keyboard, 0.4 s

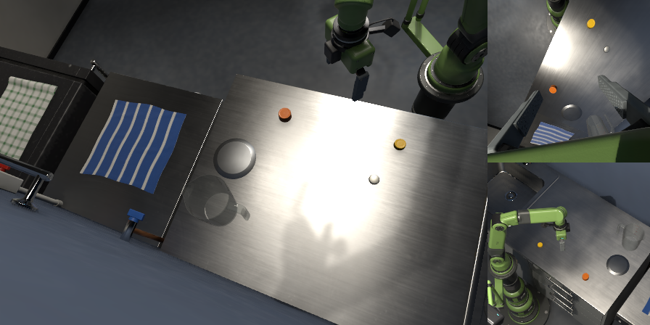R 95 698 460, 0 100 0, 40 0 -92, 104. Camera 977, -18 92 35, 98 19 0

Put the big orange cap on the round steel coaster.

> a12 f11 w5 x40
